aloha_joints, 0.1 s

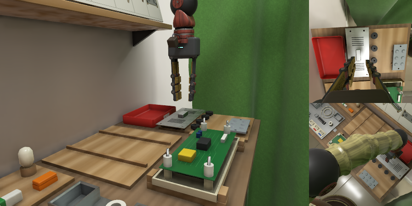R joints 44 27 31 79 0 44 85, 487 -438 919, 0 0 -100, -78 63 0, 34. Torso joints 255. Camera 705 248 1056, -16 -96 -22, -98 18 -3
[0.766, 0.469, 0.538, 1.372, 0.003, 0.761, 1.479, 0.26, 0.255]

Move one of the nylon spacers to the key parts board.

[0.713, 0.387, 0.552, 1.446, 0.003, 0.762, 1.531, 0.26, 0.255]
